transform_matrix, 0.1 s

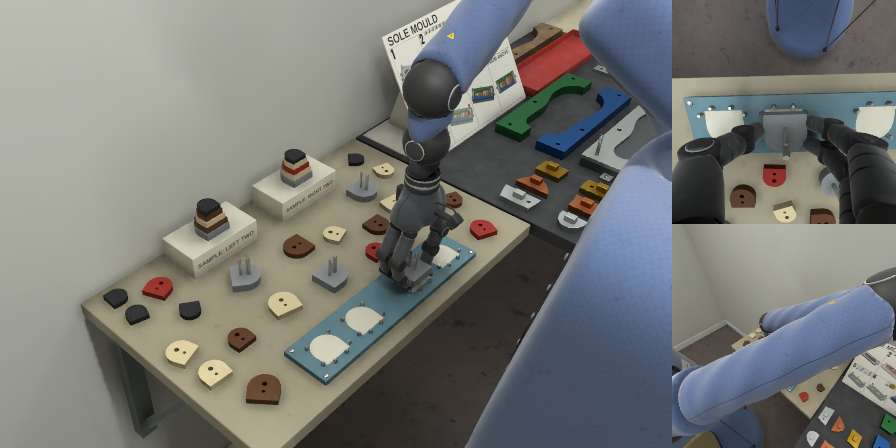R 500 -153 46, 0 1 -100, 3 100 1, 51, tips 0 -36 177, 15 37 178, -15 36 178. Base. Camera -119 675 967, 55 -55 -63, -71 -71 1
matrix: -0.999 0.034 -0.002 0.500 0.034 0.999 0.009 -0.153 0.003 0.009 -1.000 0.046; gripper: 0.051; thumb: 0.000 -0.036 0.177; index: 0.015 0.037 0.178; middle: -0.015 0.036 0.178
base: 0.000 0.000 0.000

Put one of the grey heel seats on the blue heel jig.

matrix: -0.999 0.034 -0.003 0.501 0.034 0.999 0.010 -0.154 0.003 0.010 -1.000 0.042; gripper: 0.036; thumb: 0.000 -0.025 0.174; index: 0.015 0.027 0.176; middle: -0.015 0.027 0.176
